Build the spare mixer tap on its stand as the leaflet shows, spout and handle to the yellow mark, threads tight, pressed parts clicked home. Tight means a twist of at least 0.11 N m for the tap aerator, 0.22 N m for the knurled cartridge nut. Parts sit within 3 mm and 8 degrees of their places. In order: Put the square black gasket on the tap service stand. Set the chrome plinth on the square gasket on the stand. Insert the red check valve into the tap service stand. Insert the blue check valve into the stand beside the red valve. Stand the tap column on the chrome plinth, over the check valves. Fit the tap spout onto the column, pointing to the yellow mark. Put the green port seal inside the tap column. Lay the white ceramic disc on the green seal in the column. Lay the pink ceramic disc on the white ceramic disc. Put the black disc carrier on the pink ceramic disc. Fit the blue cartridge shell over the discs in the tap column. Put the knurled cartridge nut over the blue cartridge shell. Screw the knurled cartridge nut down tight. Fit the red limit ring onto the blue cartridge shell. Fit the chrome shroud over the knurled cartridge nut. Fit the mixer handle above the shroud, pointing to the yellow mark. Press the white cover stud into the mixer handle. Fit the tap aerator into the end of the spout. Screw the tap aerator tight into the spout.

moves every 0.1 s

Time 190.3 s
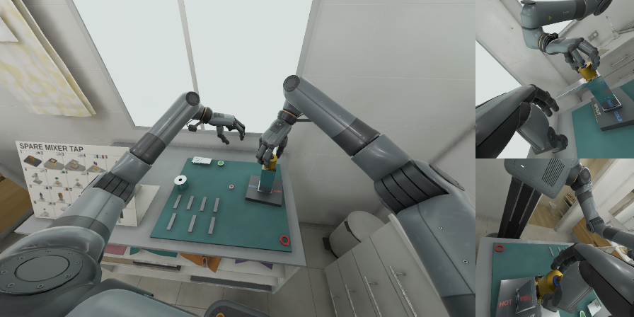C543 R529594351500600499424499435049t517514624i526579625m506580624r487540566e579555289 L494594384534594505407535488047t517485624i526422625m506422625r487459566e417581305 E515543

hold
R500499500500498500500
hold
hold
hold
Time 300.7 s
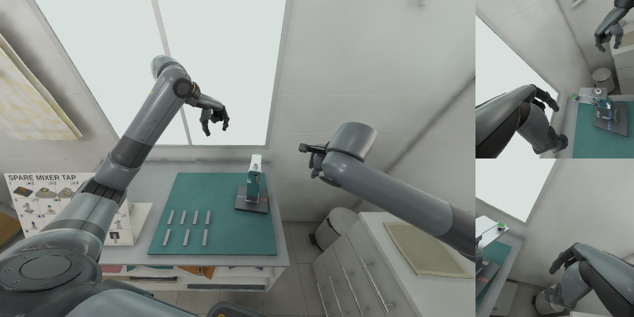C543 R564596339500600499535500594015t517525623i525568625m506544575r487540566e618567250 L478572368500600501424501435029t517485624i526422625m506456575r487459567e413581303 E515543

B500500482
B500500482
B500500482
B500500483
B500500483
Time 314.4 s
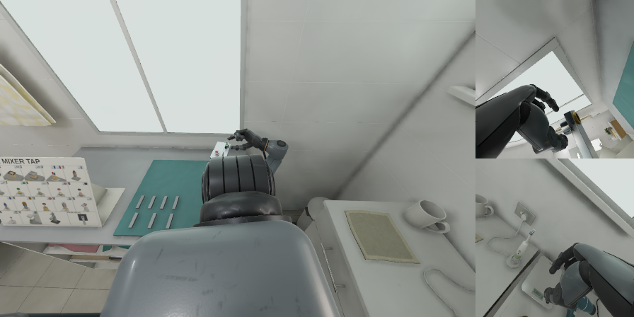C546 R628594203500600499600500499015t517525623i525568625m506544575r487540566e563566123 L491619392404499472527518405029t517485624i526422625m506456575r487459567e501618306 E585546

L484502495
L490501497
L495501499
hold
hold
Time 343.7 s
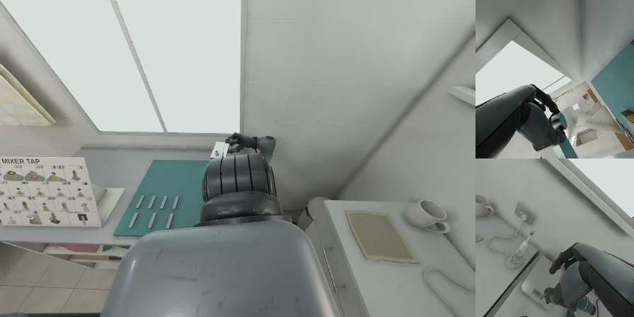C546 R628594203500600499600500499015t517525623i525568625m506544575r487540566e564566123 L483628392422500438561519423014t517476624i525435625m506456565r487458558e510608323 E585546

Lm500499498r500499499
hold
hold
hold
Lt501493499i500506499
L501499500500501500500t500501500i500501500
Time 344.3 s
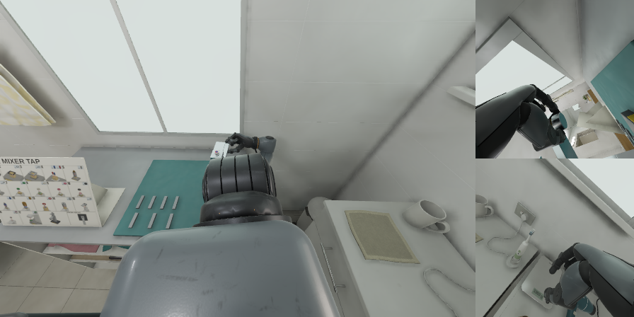C546 R628594203500600499600500499015t517525623i525568625m506544575r487540566e563566123 L483628392421500438561519423015t517476624i525435625m506455563r486458557e509608323 E585546

L502499500i500499500e505501496
L502500500500503500500t500502500i500499500e505504493
L503500498500513500500t500502500i500498500e493515477
L503500496500523501500t500503500i500498500
L503500494500530501500t500504500i501495500m500501504r500501504
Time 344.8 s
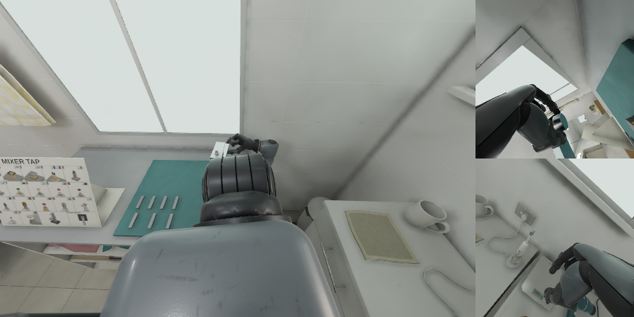C547 R628594203500600499600500499015t517525623i525568625m506544575r487540566e563566123 L484629392411500454545519413019t517479624i525432625m506455563r486458557e506614313 E585546

L501500493500534501500t500502500m500502507r500502506e455520448
L501500493500536500500i500496500m500501508r500502507e448513448
L500499493500535500500t500499500m500500506r500501505e441502455
L499500494500532501500m500499505r500500504e436492468
L498501495500527501500e438484481
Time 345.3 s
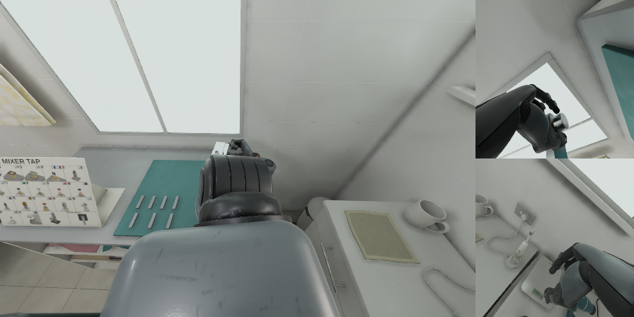C546 R628594203499600499600501499015t517525623i525568625m506544575r487540566e563566124 L484628391401499516484519403023t517481624i526427625m506456573r487460565e478619289 E585546

L498501497499516500500m500500502r500500502e462487491
hold
hold
hold
hold
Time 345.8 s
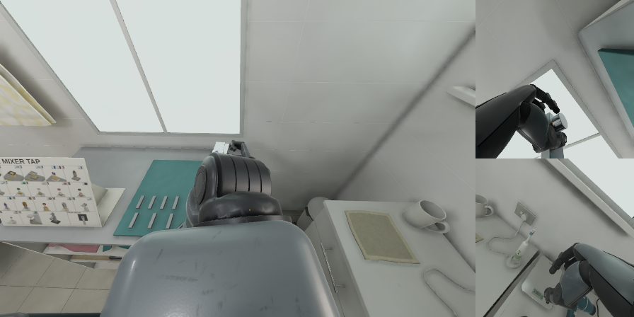C546 R628594203499600499600500499015t517525623i525568625m506544575r487540566e563566123 L484628391404499530471518406022t517481624i526427625m506456575r487460567e468615286 E585546

hold
Lt500494500i499505500
Le495498506
Li499505500
L500500500500499500500t500500499i500506500e495497508
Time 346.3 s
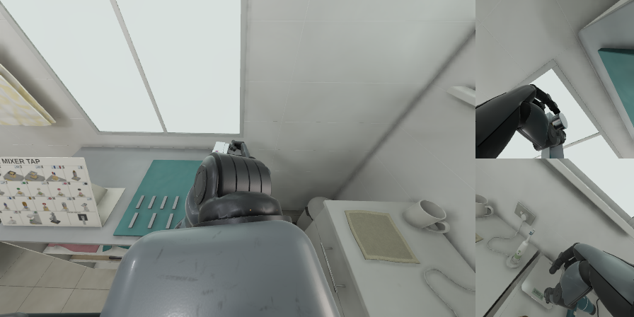C546 R628594203500600499600500499015t517525623i525568625m506544575r487540566e563566123 L484628391404499529471518406016t517477624i525432625m506456575r487460567e467615288 E585546

Li500506500e496497508
L500500501500497500500t500496499i500503499
L500500503500487500500t501490499i500507498m500500498r500500498e518506515
L500499504500477500500t501485497i499511496m500500497r500500497
L500499506500470500500t501486497i499512496
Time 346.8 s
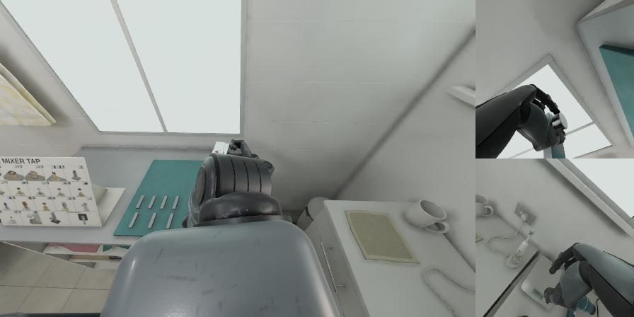C546 R628594203500600499600500499015t517525623i525568625m506544575r487540566e564566124 L484628391401499511489519402014t517476623i525434625m506456573r487460565e474616296 E585546

L499500507500466500500t501486497i499513496m500500497r500500497
L498499507500464500500m500500497r500500497e559496542
L497498507500465500500i499512497m500500497e561488541
L497499506500468500500m500500497r500500497e556481540
L497500504500473500500e542476539
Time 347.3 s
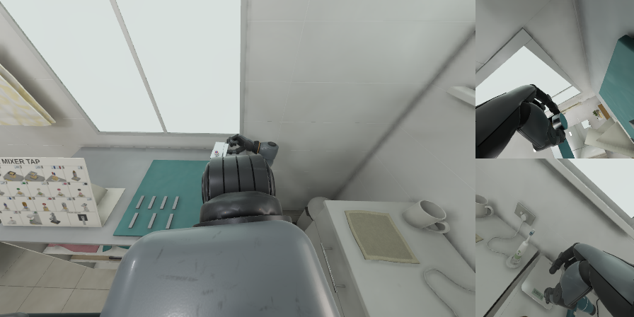C546 R628594203500600499600500499015t517525623i525568625m506544575r487540566e563566123 L483628392411499455544519412014t516476624i525435625m506456569r487460561e504613316 E585546

L498499502500484499500m500500497r500500497
L499499500
Lm500500497r500499498
L500499499500500500500
hold
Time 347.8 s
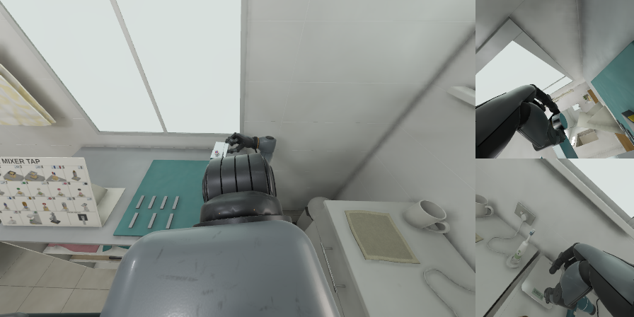C546 R628594203500600499600500499015t517525623i525568625m506544575r487540566e563566123 L483628392421499438561519423013t516475624i525435625m506456565r487459558e510608323 E585546

L500500500i499512496m500499499r500499499
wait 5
L501499500
hold
hold
hold
Lt501493499i500506499
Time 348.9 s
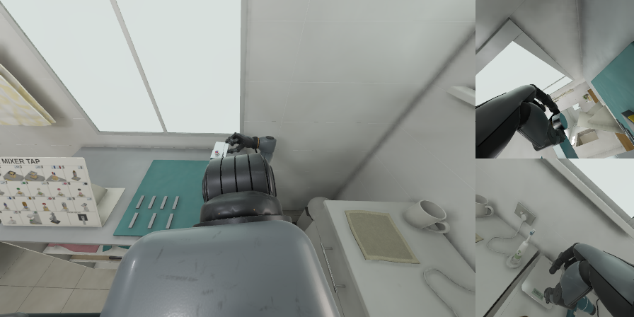C546 R628594203500600499600500499015t517525623i525568625m506544575r487540566e563566123 L483628392422499438561519423014t516475624i525435625m506455564r487458557e510608323 E585546

L501500499500501500500t500499500i500501500
L501500499500502500500t500501500i500499500e503503495
L500499499500503500500t500502500i500499500e502506491
L501499498500512500500t500502500i500498500e492516476
L502500496500523500500t500503500i500498500
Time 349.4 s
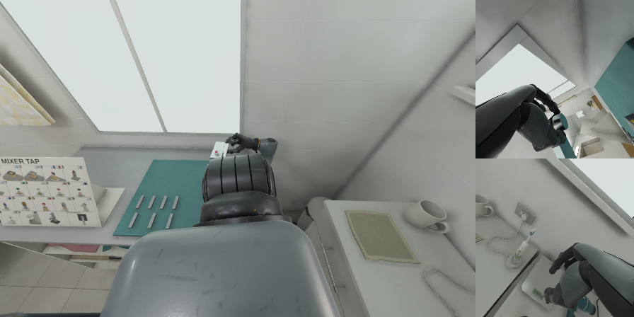C547 R628594203499600499600501499015t517525623i525568625m506544575r487540566e563566123 L484628392414500449550519415018t517478624i525432625m506455564r487458557e509612318 E585546

L502500493500531500500t500505500i501495500m500501504r500501504
L501499492500534501500t500503500m500501507r500502506e454519448
L500500493500535501500t500501500m500502508r500502507e447511450
L500500494500535501500m500500506r500501506e441501456
L499500494500532500500m500500504r500500504e437491468
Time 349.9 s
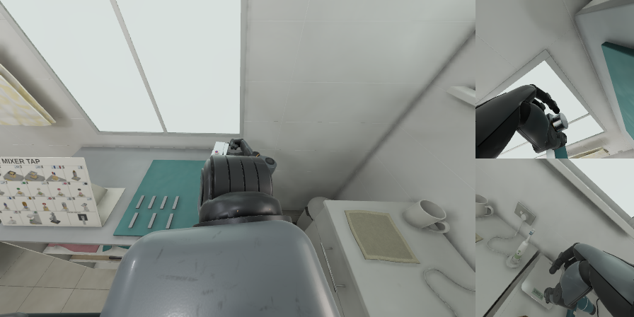C546 R628594203499600499600501499015t517525623i525568625m506544575r487540566e563566123 L484628391401499510490519402022t517481624i526427625m506457572r487460565e484620292 E585546

L498500495500527500500m500499503e439484480
L498501497500516500500e462487491
L499501499500506500500r500500501
hold
hold
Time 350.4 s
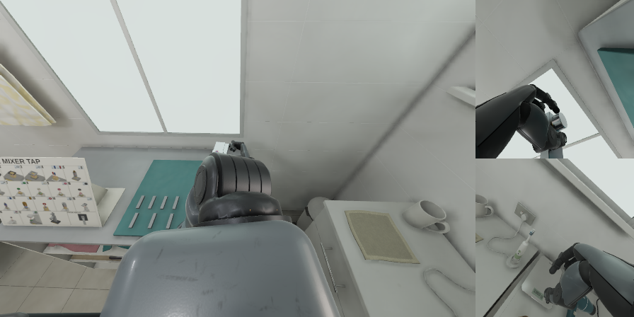C546 R628594203500600499600500499015t517525623i525568625m506544575r487540566e563566123 L484629391405499530470519406022t517481624i526427625m506456575r487460567e468615286 E585546

hold
hold
L499499500
L499499500
hold
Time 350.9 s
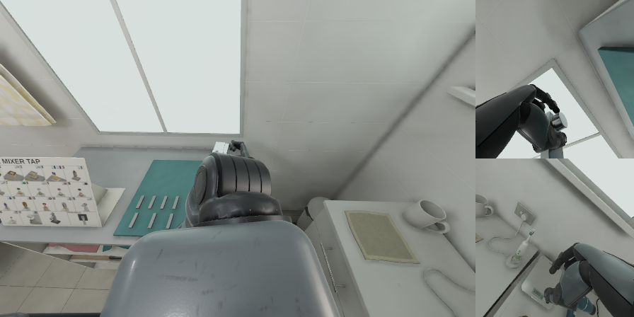C546 R628594203500600499600500499015t517525623i525568625m506544575r487540566e563566123 L483628391405499530471519406022t517481624i526427625m506456575r487460567e468615286 E585546

hold
hold
hold
Lt500494500i499506500e498499504
L500500501500499500500
Li499506500e496498507
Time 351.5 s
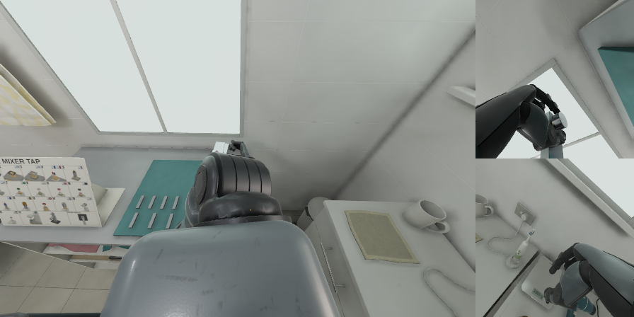C546 R628594203500600499600500499015t517525623i525568625m506544575r487540566e563566123 L483628391404499529471519406016t517477624i525432625m506456575r487460567e467615287 E585546

L500500500500499500500t500495500i499507500
Lt500497499i500504499e495497507
L500500500500497500500t500493498i499508497m500500498r500500498
L500500503500487500500t501489497i499512496m500500497r500500497e517505516
L501500505500477500500t501487497i499514496
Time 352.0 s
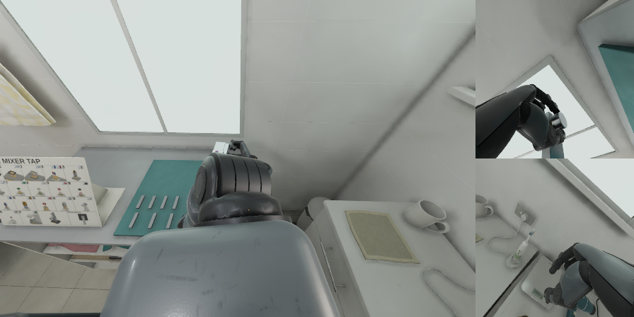C546 R628594203500600499600500499015t517525623i525568625m506544575r487540566e564566124 L483628391401499516484519403014t517475623i525434625m506456572r487460565e469615292 E585546

L501500506500470500500m500500497r500500497
L501500506499466500500t501487497m500500497r500500497
L499499507499464500500m500500497e559497541
L498498507500465500500m500500497r500500497e561489541
L498499506500468499500e557481540
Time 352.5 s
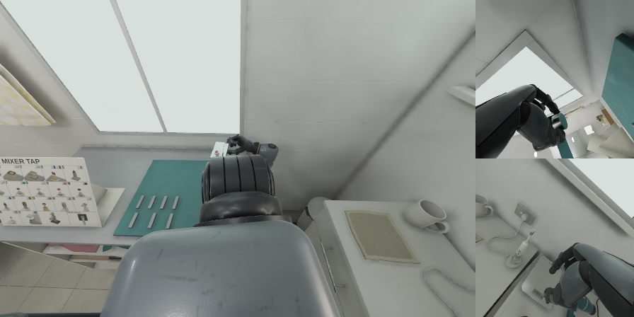C546 R628594203500600499600500499015t517525623i525568625m506544575r487540566e563566123 L483628392411499455544519412014t517476624i525435625m506456568r487460561e498615312 E585546

L498500504500473499500m500500497r500500497e543475539
L500499502500484500500e522482526
L500499501t502486497m500500497r500499498
hold
hold
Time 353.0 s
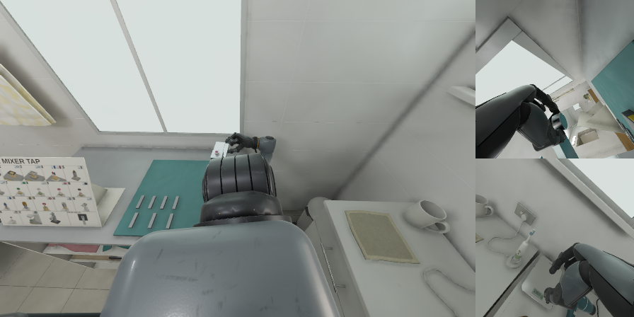C546 R628594203500600499600500499015t517525623i525568625m506544575r487540566e564566123 L483628392422499438561519423014t517476624i525435625m506456565r487459558e510608323 E585546

Lt501488497i499510497m500499498r500499499
Lt501493498i500506498m500499499
Lt501494499i500504499r500499500
Lt501493499m500500502
Lr500500501
L501500500r500500501
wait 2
Lt501495499i500504499
L501499500500501500500t500498500i500501500
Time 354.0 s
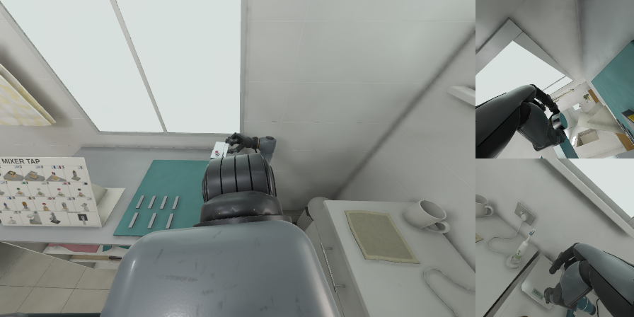C546 R628594203500600499600500499015t517525623i525568625m506544575r487540566e563566123 L483628392421499438560519423015t517476624i525434625m506455565r487458558e510608323 E585546

Lt500501500i500499500e503502495
L501500499500503500500t500501500i500499500
L502500498500512500500t500502500i500498500
L502500496500523500500t500503500i500498500
L501499493500531500500t500505500i501495500m500500501r500501501
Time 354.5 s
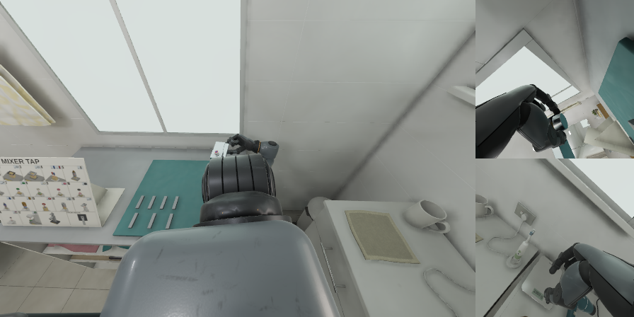C547 R628594203499600499600501499015t517525623i525568625m506544575r487540566e563566123 L484628392409500459540519410019t517479624i526431625m506455565r487458558e505614313 E585546

L501499492500534500500m500501505r500501504
L500500492500535501500t500502500m500501507r500501506
L500500494500535501500m500501507r500501506e438499459
L499500494500532500500t500499500m500500505r500501505e431488473
L498501495500527500500e436482483
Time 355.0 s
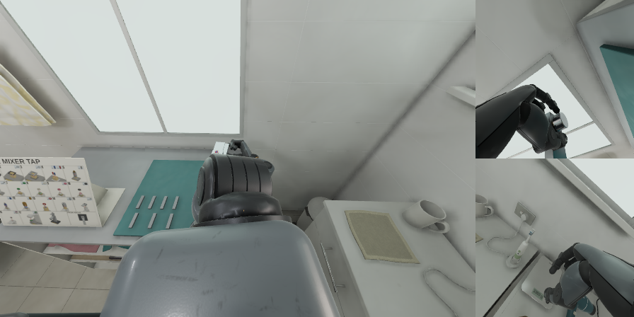C546 R628594203499600499600501499015t517525623i525568625m506544575r487540566e563566123 L484628391402499521480519404023t517482624i526427625m506456574r487460566e476618289 E585546

L498501497500516500500e461486492
Lm500500501
L501500501500501500500t500499500
hold
hold
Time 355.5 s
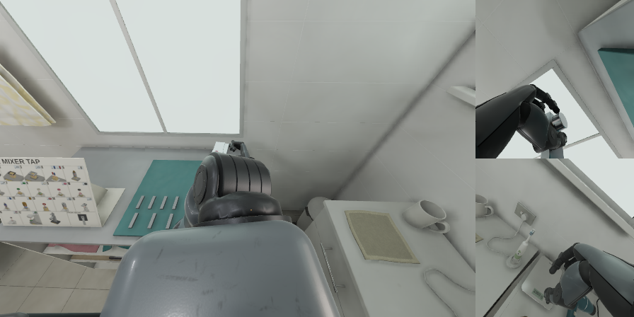C546 R628594203499600499600501499015t517525623i525568625m506544575r487540566e563566123 L483628391405499530470519406022t517481624i526427625m506456575r487460566e466614287 E585546

hold
hold
L500500500500499500500t499495500i499506500
Le497498506
Lt500495500i500506500
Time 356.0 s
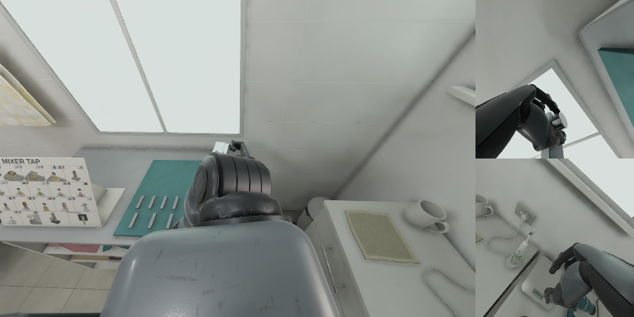C546 R628594203500600499600500499015t517525623i525568625m506544575r487540566e563566123 L484628391404500529471519406017t517477624i526431625m506456575r487460566e466614288 E585546

L499499500500499501500t500495500i500502500e495497508
L500500500t500495500e496497509
L500500501500497500500t500498499i500505499e499498510
L500500503500487500500t500494498i499510497m500500498r500500499e514504519
L500499505500477500500t501489497i499514496m500500497r500500497
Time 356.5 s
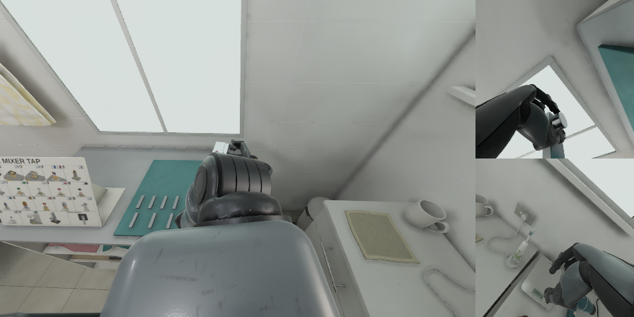C546 R628594203500600499600500499015t517525623i525568625m506544575r487540566e564566124 L483628391401499516484519403014t517475623i525433625m506456574r487460566e467614295 E585546

L501500506500470500500t501487497i499515496e553512529
L501499506500466500500m500500497r500500497e560507533
L499499506500465500500t501486497m500500497r500500497e565500536
L498499506500465499500t501487497m500500497r500500497e566491537
L498499505500468499500i499512496m500500497r500500497e559482539
